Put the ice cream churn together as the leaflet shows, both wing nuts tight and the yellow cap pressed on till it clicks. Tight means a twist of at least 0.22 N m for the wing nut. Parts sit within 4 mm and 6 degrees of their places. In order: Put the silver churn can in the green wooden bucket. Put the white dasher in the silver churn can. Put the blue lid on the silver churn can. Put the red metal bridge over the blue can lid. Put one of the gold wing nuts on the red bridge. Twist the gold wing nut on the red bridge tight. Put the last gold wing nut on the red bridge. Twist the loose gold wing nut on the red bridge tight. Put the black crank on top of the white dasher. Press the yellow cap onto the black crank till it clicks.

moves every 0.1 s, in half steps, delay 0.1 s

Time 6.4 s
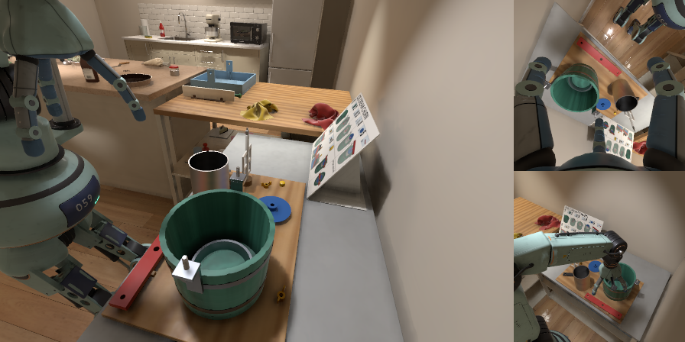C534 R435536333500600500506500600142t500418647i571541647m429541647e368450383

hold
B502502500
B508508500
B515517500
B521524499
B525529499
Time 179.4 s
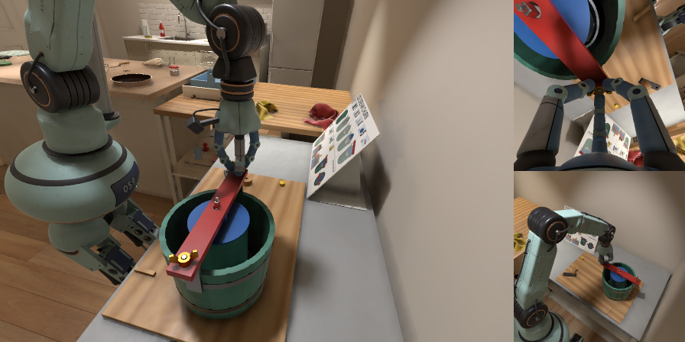C534 R493570357500600500503500600016t500483647i514505648m486508647e425462388

R503502499500612500500m500500499
R503500499500614500500i493500499
R503500499500614500500t500506498i490498495m507495497
R503502499500614500500t500510495i483495490m513492493
R501502498498612499500t500513494i479492487m518490490
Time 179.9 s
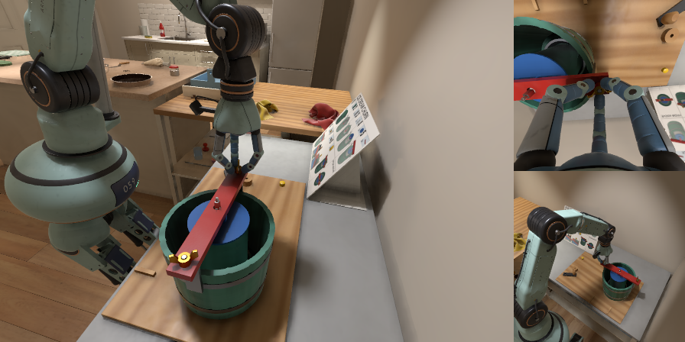C534 R493570358500600500583500556014t500484647i513503649m486508647e425462388

R501500498498612499500i479494488m517490490
R502500496500612500500
R502498496500614500500i479497489m515489491
R502498496500612500500
R499500497500614500500
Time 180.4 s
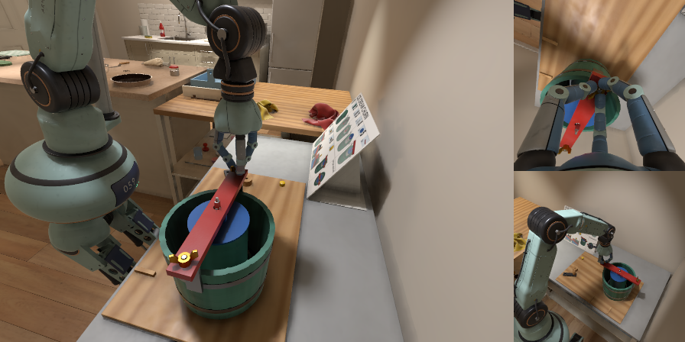C534 R493570358500600500585500447010t500487645i512500647m488508646e426462388

R499500497500612500500
R499500497500614500500
R497500496498612499500
R497498496498614499500i479498489m515488490
R496498498500614500500
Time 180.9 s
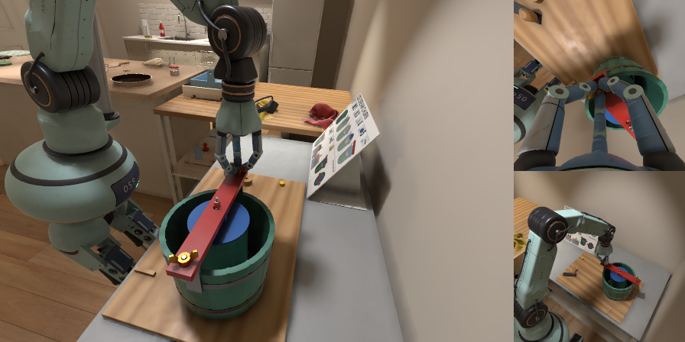C534 R493570358500600500508500400010t500487645i512500647m488508646e426462388

R498500499500612500500i478499489
R499500497500612500500
R499500497500612500500i478503490m513486490
R496498498500588500500i478507492m512483490
R496498498500548500500t500509495i479512494m511481490
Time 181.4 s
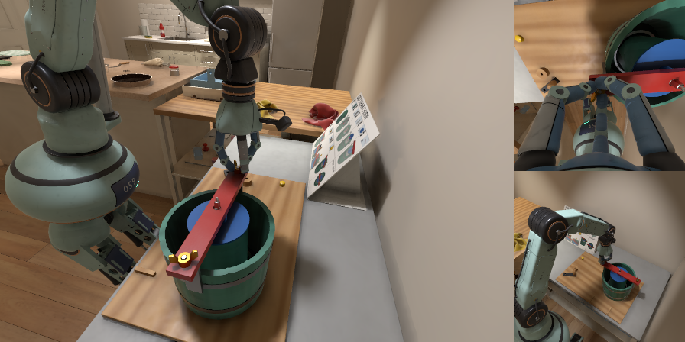C534 R494570357499600500413500450011t500488645i511492644m490513646e426463388

R496498500498518499500t500504498i492503498m508491496
R496500500499508497500t500499501i501501501m501498500
Rt500496501i503503501m499499500
Rt500495500i504505500m496500499
Rt500488500i512514501m490502500
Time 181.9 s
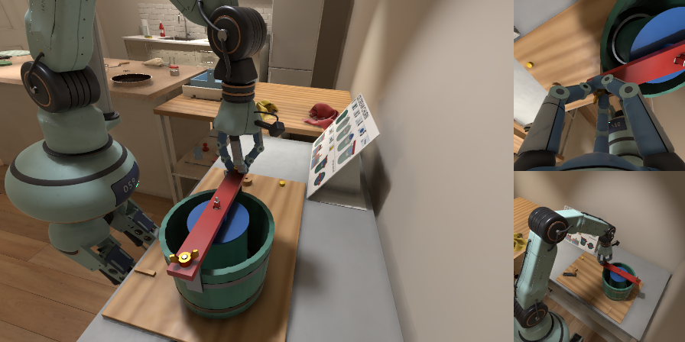C534 R493570357500600500407500463015t500487646i512490644m489514647e426463388

Rt500485501i520521502m482505500
Rt500487501i519527502m483503500
Ri514524500m492500500
Ri501510501m499498500
R499484502i495500501
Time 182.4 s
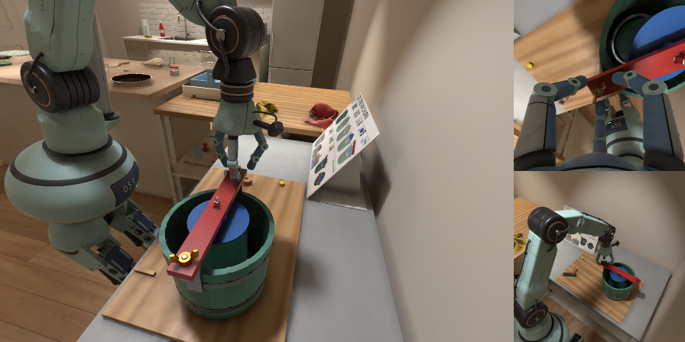C534 R493570357500600500407500463049t500471646i532516645m472517646e426462388

R498456504499498502500
R497440514500492500500
R497444528500488500500i498498500
R496460543500486500500
R493484557500484500500
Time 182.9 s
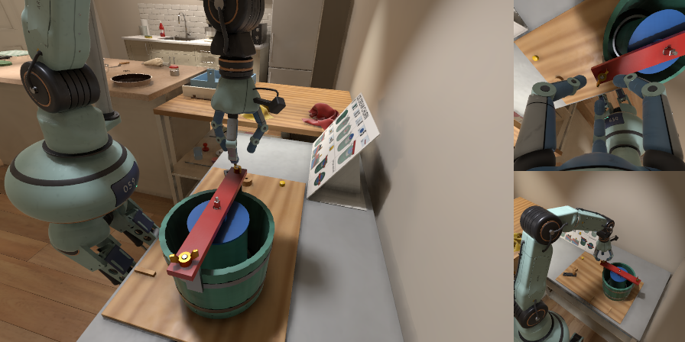C534 R493560360500600500409500459045t500470646i527516646m474516646e420459391

R491512570502482501500t500502500i498499500m502498500
R490538580502480501500t500505498i493497498m507496498
R489554587500476500500t500502500i498499500m502499500
R485564585500476500500t500498501i501501501m498501501
R483570581502476501500t500497501i503501501m497502501
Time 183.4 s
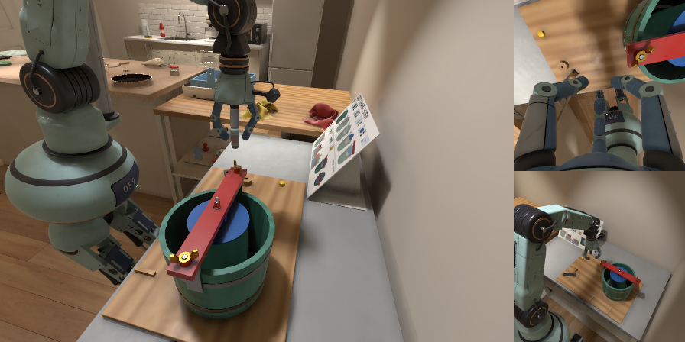C534 R490565380500600499418500443037t500473645i523513645m478513645e417457397

R483574577502476501500
R485576573500476500500
R487578568501476498500
R487582563503476499500t500501500i499500500
R485584560502476501500
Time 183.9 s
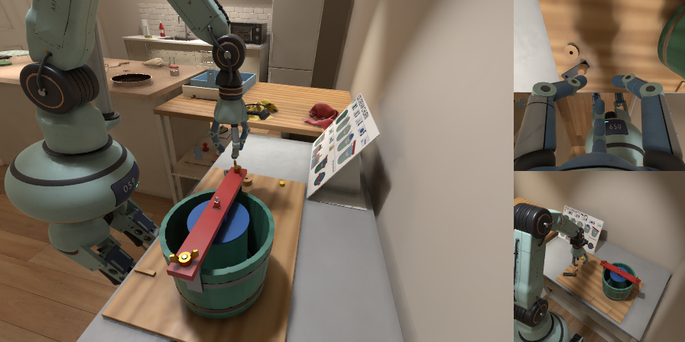C534 R485587402500600499435499424043t500470646i526514646m475515646e427462403

R489574548500480500500
R495556531501488498500
R499536515
R502516505503498499500
hold
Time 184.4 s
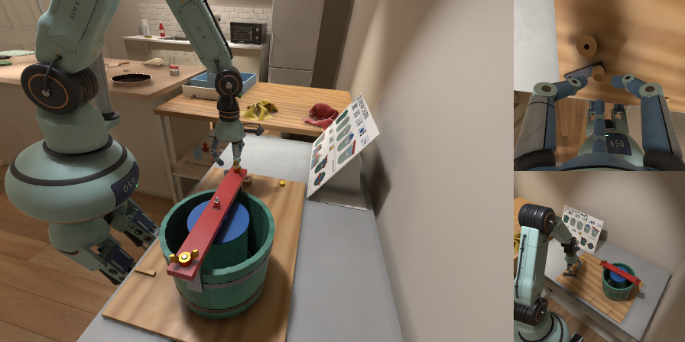C534 R483603411500600500445499417042t500471646i525514646m475515646e436468407

hold
hold
R500520500
R500540500
R500548500
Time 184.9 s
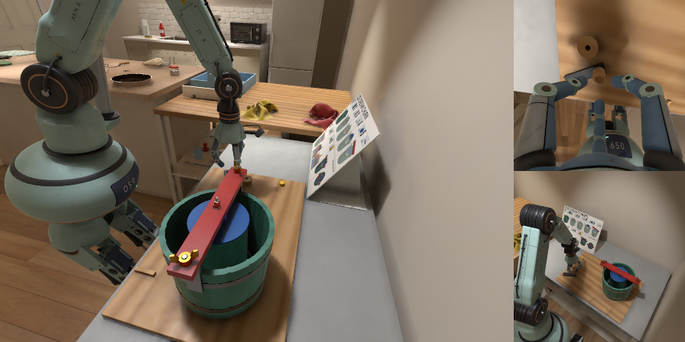C534 R484606411500600500445500416042t500471646i525514646m475515646e439470407

R500546500
R500540500498500499500
R500532500
R500518500
hold
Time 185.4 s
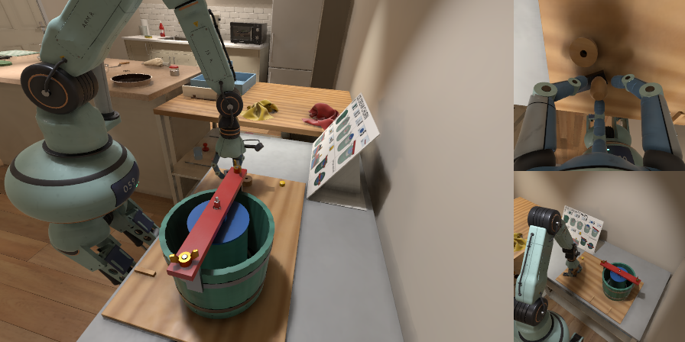C534 R484616411500600499445499416042t500471646i525514646m475515646e445476407

hold
Rt500505500i495497500m505497500
Rt500502500i498499500m502499500
Rt500507498i491495497m509495497
Rt500505500i496498500m504497500
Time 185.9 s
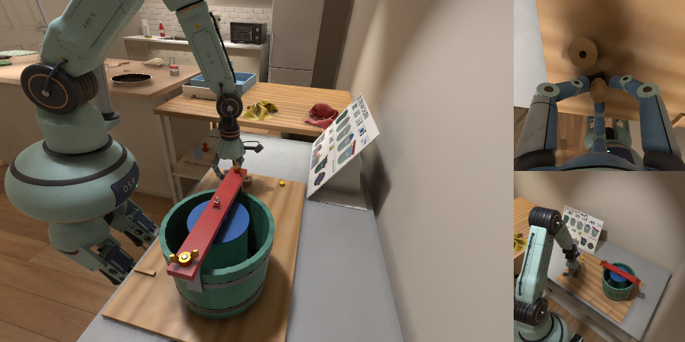C534 R484616411500600499445500416034t500475646i521512646m478513646e445476407

Rt500504501
Rt500502501i499499501m501499501
Rt500501500i500499500
Rt500508497i491495496m510495496
Rt500514493i483490491m517490491
Rt500517492i480489488m520489488
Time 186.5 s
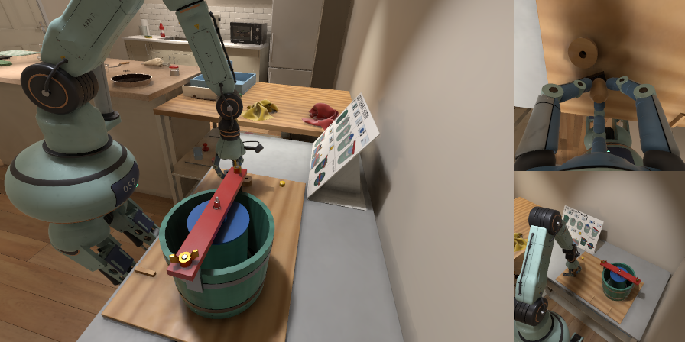C534 R484616411500600499445500416021t500481646i516509645m484509645e445476407

Rt500515493i481489489m518489489
hold
hold
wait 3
R500498500
R500486500
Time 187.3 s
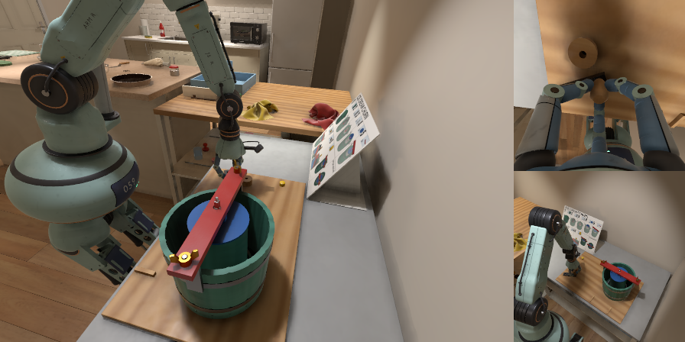C534 R484616411500600499445500416019t500482645i515509645m485509645e445476407

R499472502
R499466502
R498470499
R501482498
R500494500
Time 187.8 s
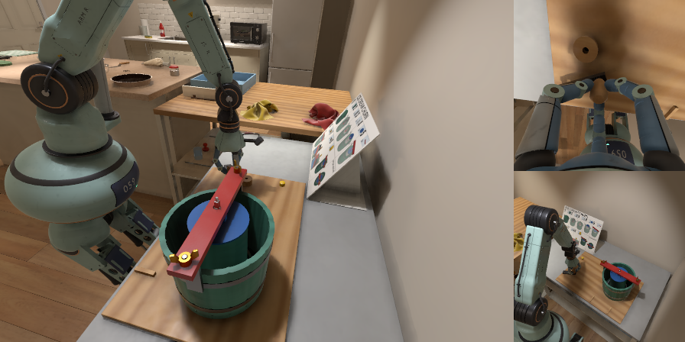C534 R483609411500600499445500416019t500482645i515509645m484508645e440471407

hold
hold
R499472497
R501444494500502500500
R501416489502508501500
R499400484502512501500
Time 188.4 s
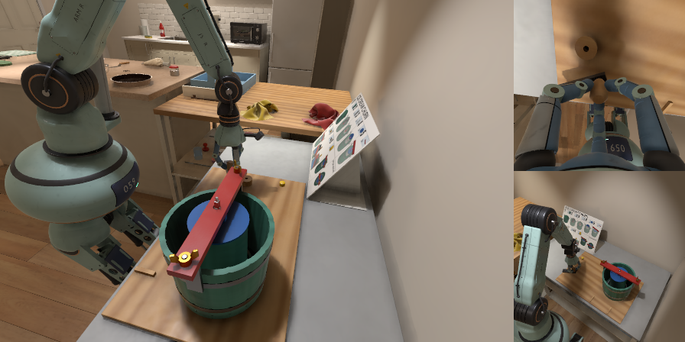C534 R484603411500600499444500417019t500482646i515509645m484508645e436468406

R499392477500512500500
R498396470500512500500
R501404460502512501500i483489490m519491489
R504408448502512501500
R502416436499512502500
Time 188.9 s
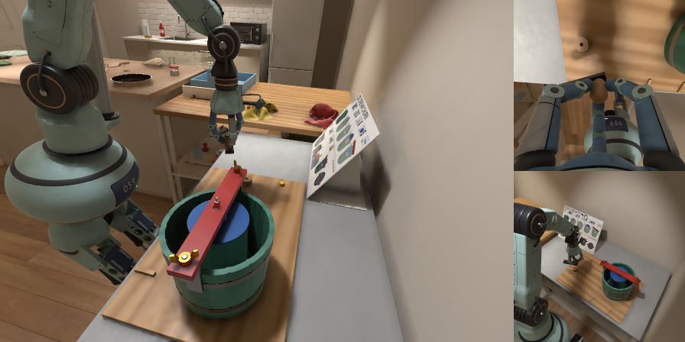C534 R484574402501600501435501424019t500482645i515509645m485509645e414456402

R498426427499512502500
R496438421499510502500
R497446415500510500500
R498456409500512500500
R496466403499512502500
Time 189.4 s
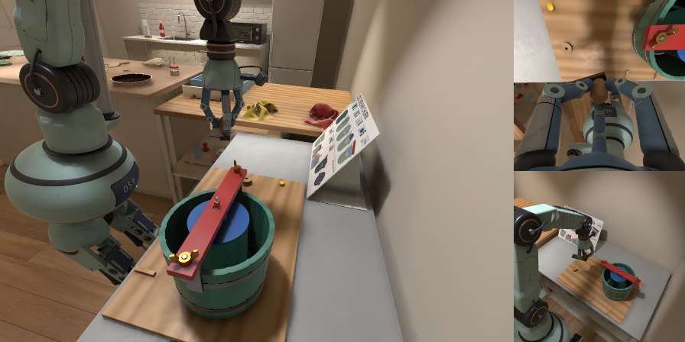C534 R483555381501600502427502432019t500482645i515508645m485509645e407453399

R497472397499512502500
R498478395500512500500
R495486392500512500500
R492492390499512502500
R494498395497512501500
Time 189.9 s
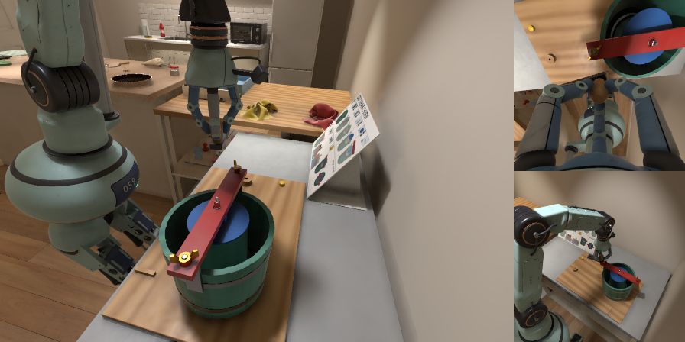C534 R482550356501600503420502440019t500482645i515508645m485509645e411455393

R495502396498512499500
R497510397500512500500
R498518395500512500500
R501524399497512501500
R500524412497510501500
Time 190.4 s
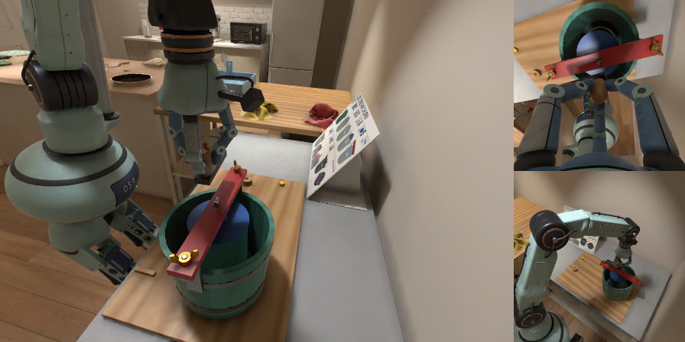C534 R481552324501600503413502450019t500482645i515508645m485509645e420463376

R500524435498506499500
R500524457498504499500m518490490
R499514479
hold
hold
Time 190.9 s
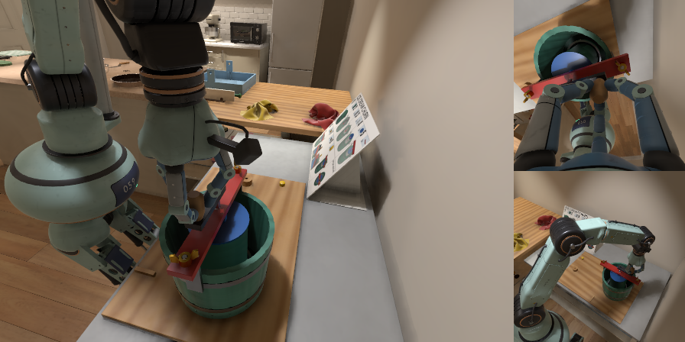C534 R481557311501600502411502454019t500482645i515508645m485509645e423467370

hold
hold
hold
R500508500
R500516500503500499500
